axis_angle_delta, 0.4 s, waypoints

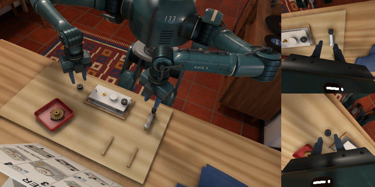R 394 -206 73, 0 0 -100, -79 61 0, 37. L 404 121 130, 0 0 -100, 34 94 0, 35. Base. Camera 875 207 737, -62 -17 -77, -39 91 11

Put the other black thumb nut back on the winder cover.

right position: 0.0 0.0 -1.6; rotation: -0.01 0.02 -1.00 0.8
left position: 0.2 2.0 0.1; rotation: 0.01 0.00 1.00 19.7
base: 0.0 0.0 0.0
